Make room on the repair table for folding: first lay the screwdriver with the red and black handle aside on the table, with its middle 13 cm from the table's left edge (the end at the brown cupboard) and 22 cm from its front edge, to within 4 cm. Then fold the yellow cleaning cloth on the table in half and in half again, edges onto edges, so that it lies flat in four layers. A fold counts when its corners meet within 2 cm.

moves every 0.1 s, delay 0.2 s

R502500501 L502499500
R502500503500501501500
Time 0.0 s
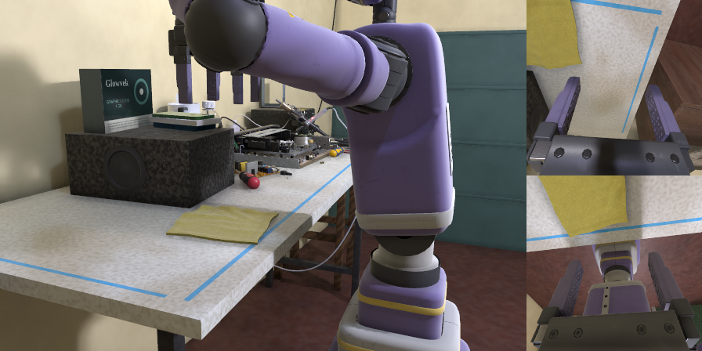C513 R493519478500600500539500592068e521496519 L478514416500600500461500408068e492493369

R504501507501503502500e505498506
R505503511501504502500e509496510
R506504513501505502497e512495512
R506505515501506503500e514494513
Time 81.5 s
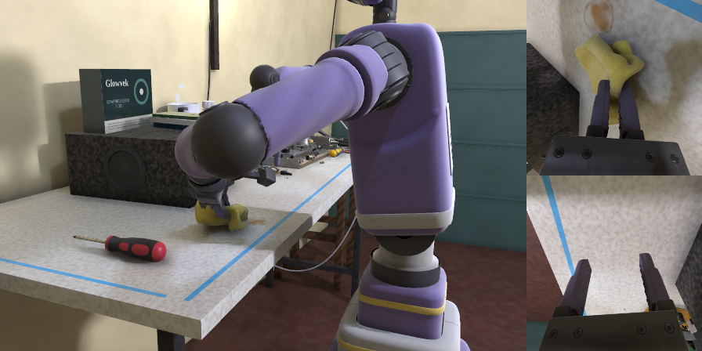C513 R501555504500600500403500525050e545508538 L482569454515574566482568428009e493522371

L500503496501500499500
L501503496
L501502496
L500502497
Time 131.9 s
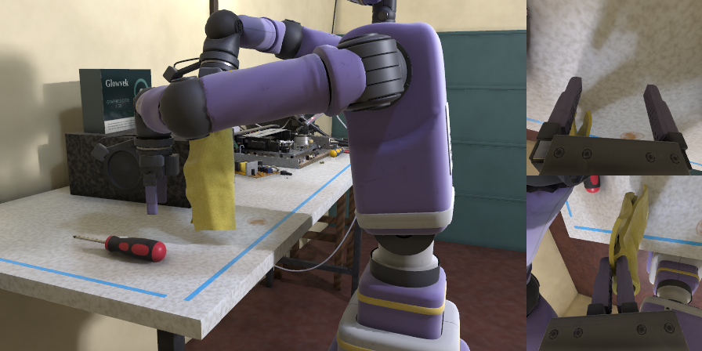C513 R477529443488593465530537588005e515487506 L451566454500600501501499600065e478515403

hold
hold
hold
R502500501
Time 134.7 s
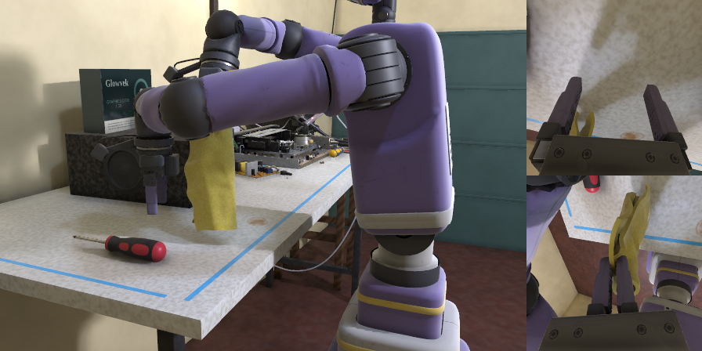C513 R478529443488593465530537588005e515487506 L451566454500600501501499600065e478515403

hold
hold
hold
hold
hold
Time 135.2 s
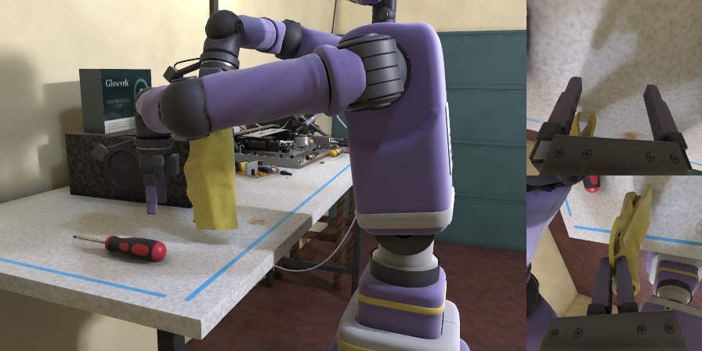C513 R478529443488593465530537588005e515487506 L451566454500600501501499600065e478515403

hold
hold
hold
hold
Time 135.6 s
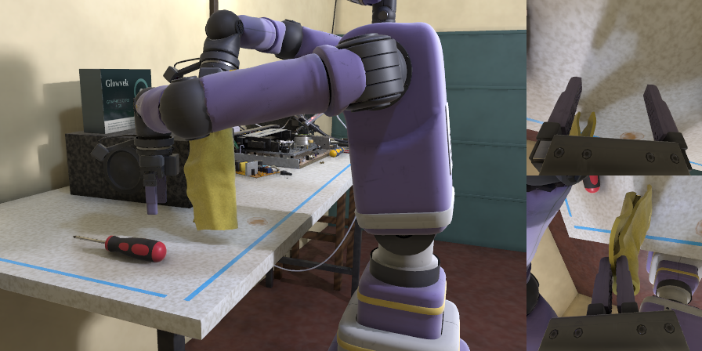C513 R478529443488593465530537588005e515487506 L451566454500600501501499600065e478515403

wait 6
R502501501499500501500
R502503502497500501500
R502505504496500501500
R502505505496500501500
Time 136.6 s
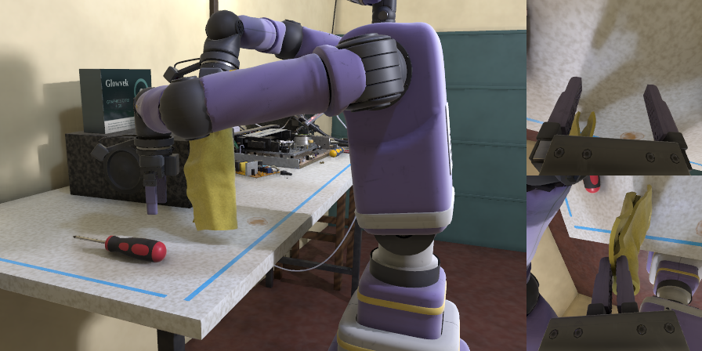C513 R478530443487592464530539587005e515488508 L451566454500600501501499600065e478515403

R503506506496500502500
R504506508494500502500
R506506511493500502500e509511519
R507505513492500503500e512510521
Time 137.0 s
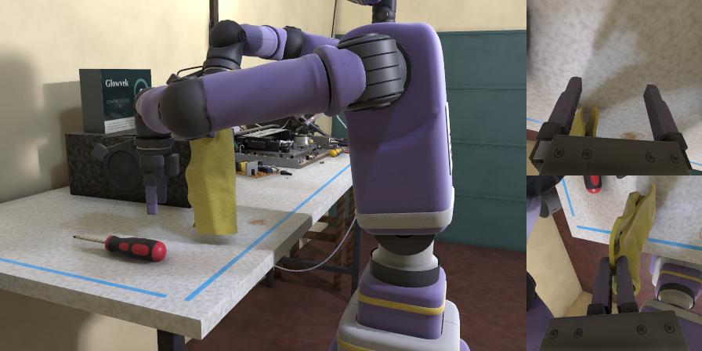C513 R478533446485589458529545584005e517491513 L451566454500600501501499600065e478515403

R507505515491500503500
R507505517491500503500
R507506517491500503500
R507507516492500503500
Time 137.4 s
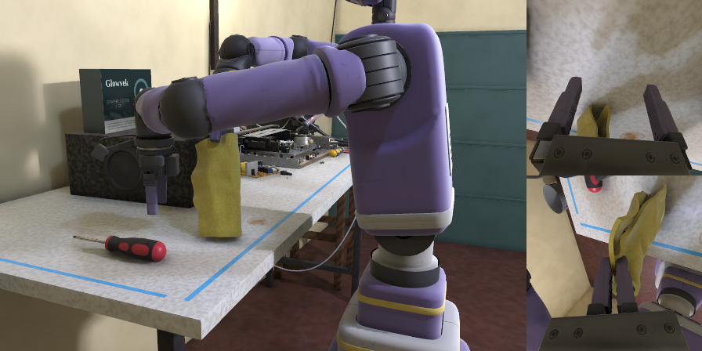C513 R480535452482582446527557578005e524496523 L451566454500600501501499600065e477515403

R507507514493499502500
R507507513493499502500
R506507511494499502500
R505506508496500502500
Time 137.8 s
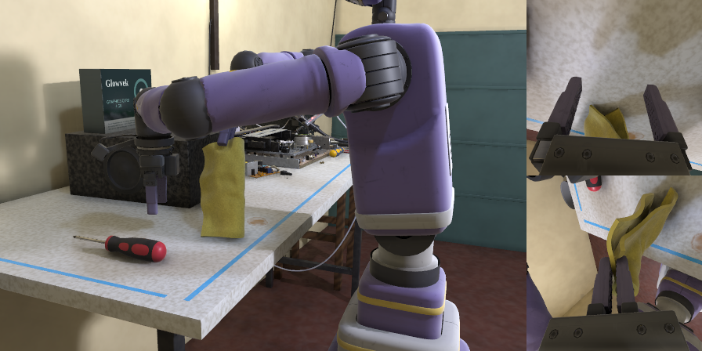C513 R483538459479574437524567571005e532503531 L451566454500600501501499600065e477515403

R503504506497500501500
R503503505497499500500
hold
R501500500
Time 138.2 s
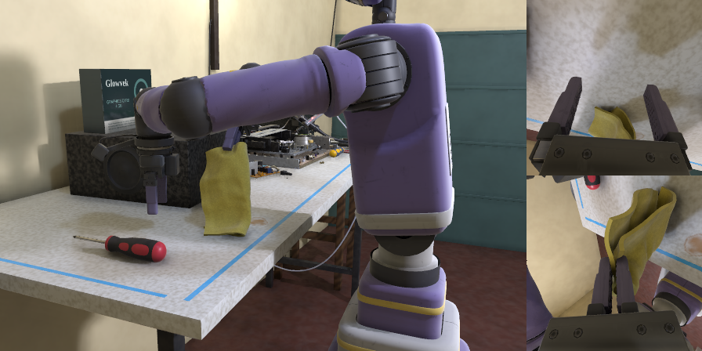C513 R484541462478570432522572566005e536507534 L451566454500600501501499600065e477515403

hold
R501500499500500501500
hold
R502499500
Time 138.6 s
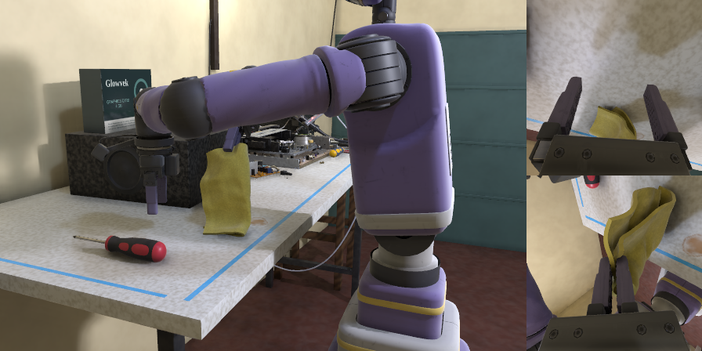C513 R484541463478569431521572566005e536507534 L451566454500600501501499600065e477515403

hold
hold
R502500501499500500500
R502501503
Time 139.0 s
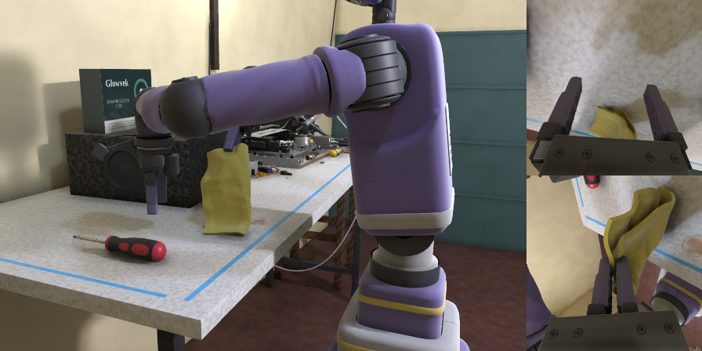C513 R484541463478569431521572566005e536507534 L451566454500600501501499600065e477515403

R503502504498500501500
R504502505498500501500
R504503506498500501500
R504504507497500501500
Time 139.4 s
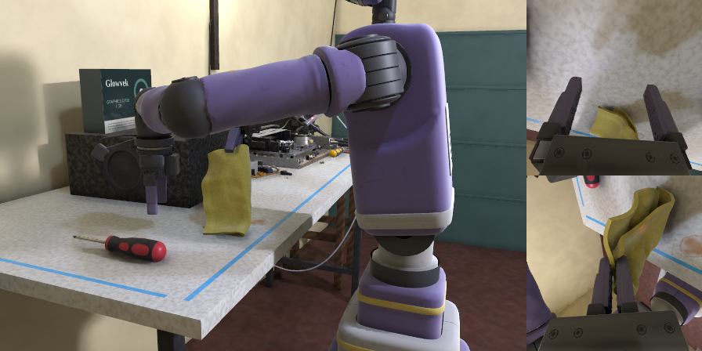C513 R485542465477567429521574564005e538509535 L451566454500600501501499600065e477515403

R505505508497500501500
R506506509497501501500
R506507509497500501500
R505508511496500501500
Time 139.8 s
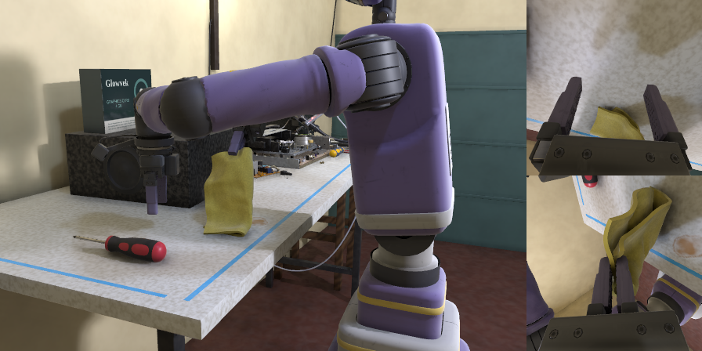C513 R487545469476563427520577560005e543512537 L451566454500600501501499600065e477515403

R505510512496500501500
R506511512496500501500
R506512512496500501500
R506514513496500501500
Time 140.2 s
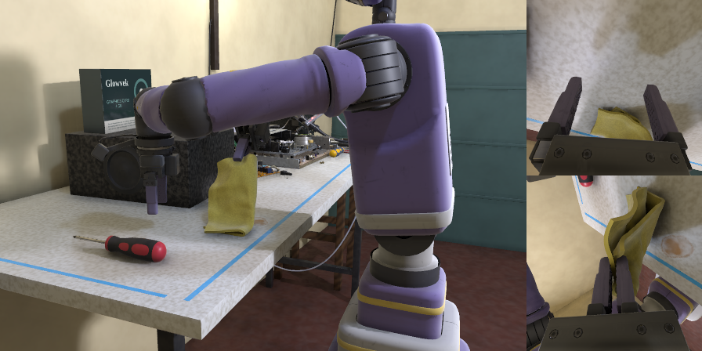C513 R489549474475558423518581556005e549516539 L451566454500600501501499600065e477515403

R506515513496500502500
R507515512496500502500
R506515512497500501500
R506515511497500501500
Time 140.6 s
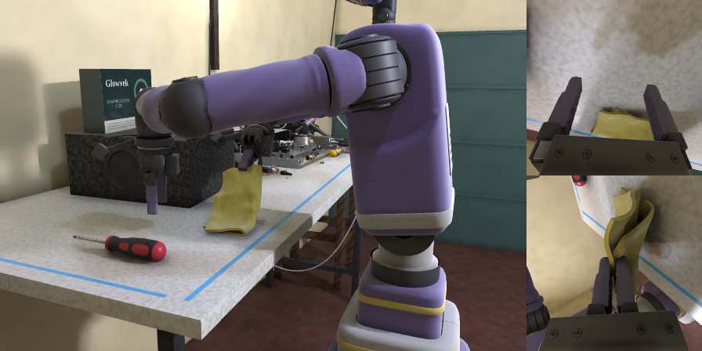C513 R491556480474553419516585550005e555520539 L451566454500600501501499600065e477515403

R506514511497500501500
R506513511497500501500
R505513509497500501500
R504512508497500501500
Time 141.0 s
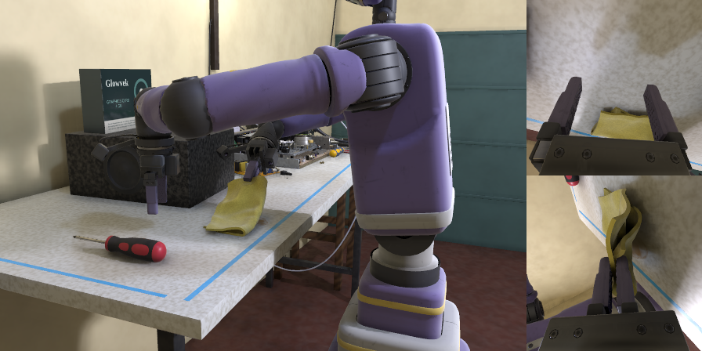C513 R493562485473548417515588546005e558524539 L451566454500600501501499600065e477515403

R504510507
R504509507499501500500e499502499
R503508506499501500500
R503507505499500501500
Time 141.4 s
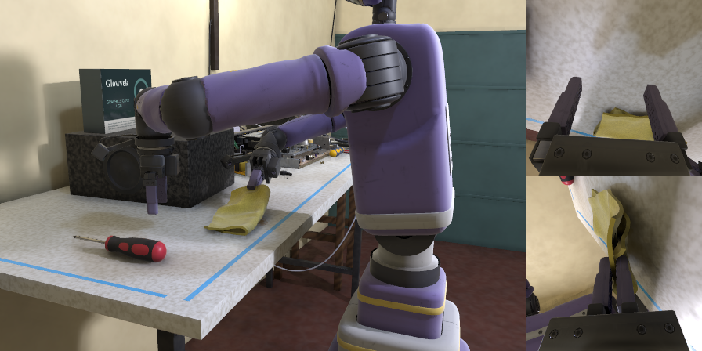C513 R494567489472545415515589543005e559526539 L451566454500600501501499600065e477515403

R503506504
R503505503
R502504503
R502503502499500500500
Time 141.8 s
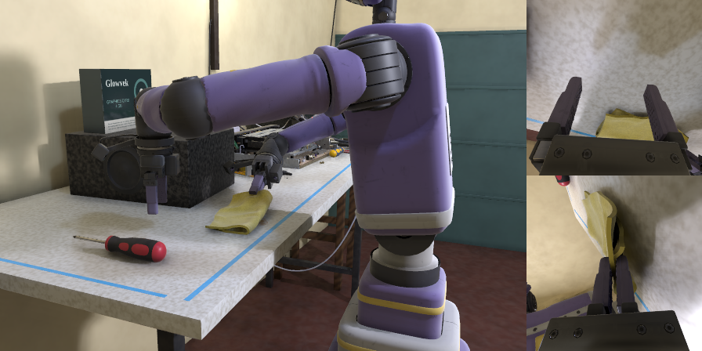C513 R495571491472544415514590542005e560527538 L451566454500600501501499600065e477515403

R501502501
hold
hold
hold
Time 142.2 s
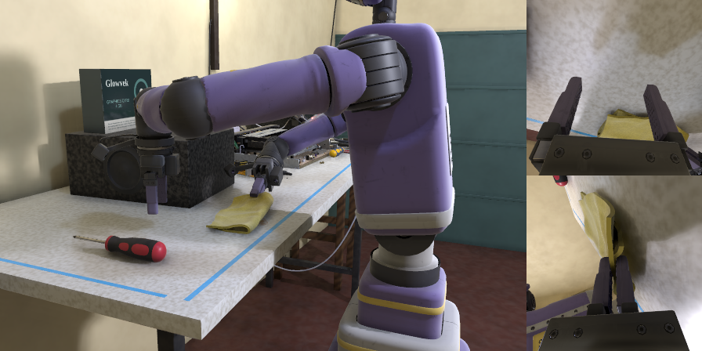C513 R496572492472543414514590541005e560527538 L451566454500600501501499600065e477515403

hold
R500499498
R500498497
hold
R501499499
hold
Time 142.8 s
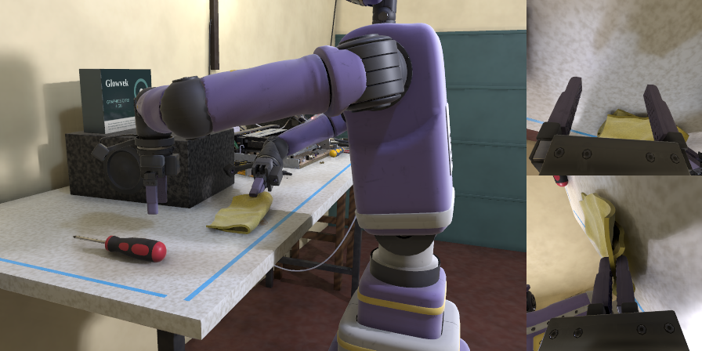C513 R495572492472543414514590541005e560527538 L451566454500600501501499600065e477515403

hold
R501499499500500500515
hold
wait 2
R502499502
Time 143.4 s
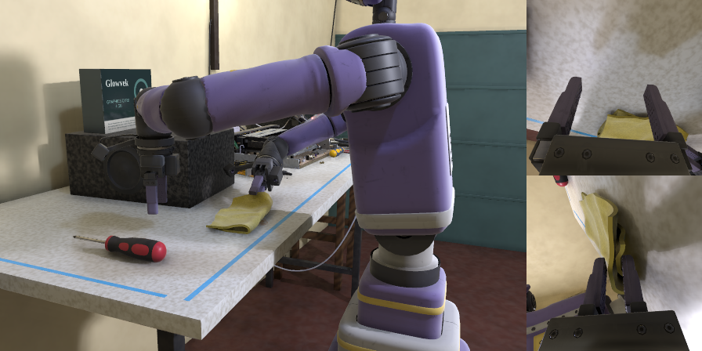C513 R495572492472543414514590541020e560527538 L451566454500600501501499600065e477515403

R504499507
R505500511501500500500
R505500513
R505499512502500499505
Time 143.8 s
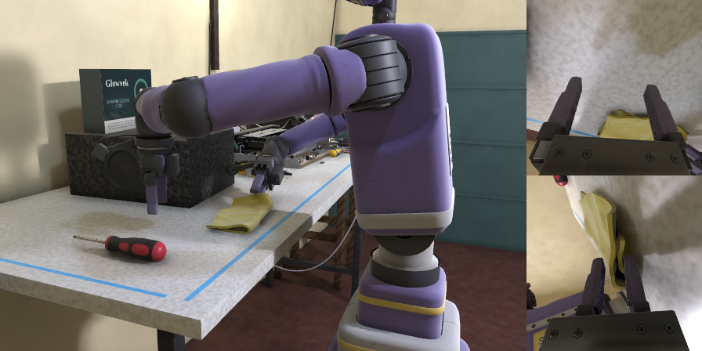C513 R496572495472544415514590542020e561527538 L451566454500600501501499600065e477515403

R505499509
R504496505504500499500
R504492503506499498500
R504487502509499497503
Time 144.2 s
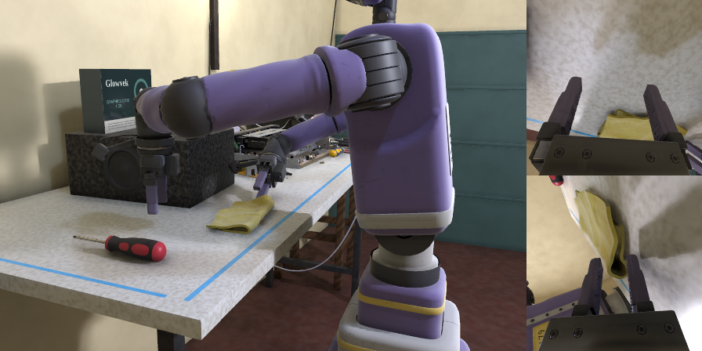C513 R498571500473547416515588545025e562525539 L451566454500600500501500600065e477515403

R504483502512500496500
R505482502514500496505
R505484500515500495500
R504486496515500495507
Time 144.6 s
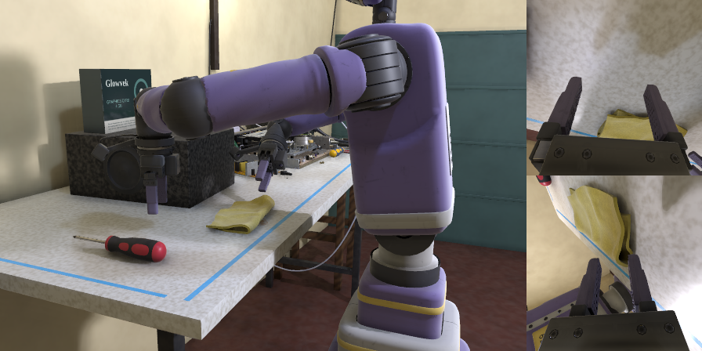C513 R500565501476562425519578559033e565518541 L451566454500600500501500600065e477515403

R503487490515499495500
R502488484515499495508
R501489480515500495500e479490499
R500490478515500495507
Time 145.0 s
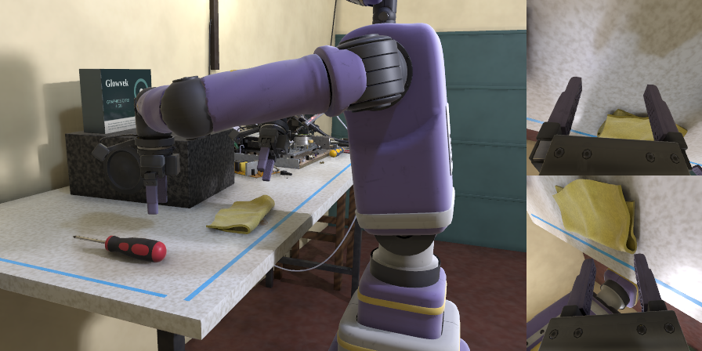C513 R501559497482579442524561576048e562514542 L451566454500600500501500600065e477515403

R499492476516499495500
R499495475515499495506
R499497477514500495500
R499499480513500496500
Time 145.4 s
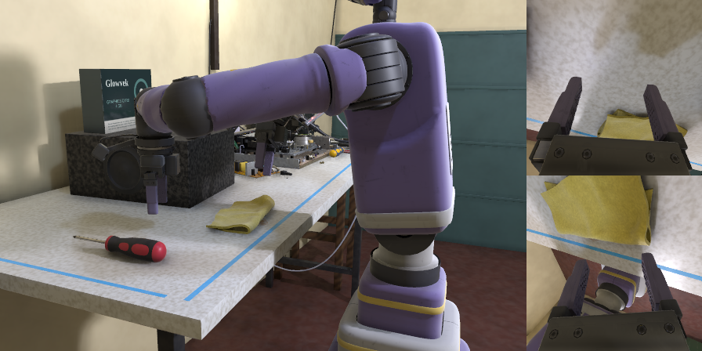C513 R500556488489592463527539588061e550510540 L451566454500600500501500600065e478515403

R499501483512499497500
R499502484511499497504
R499503485510499497500
R499504487509499497500
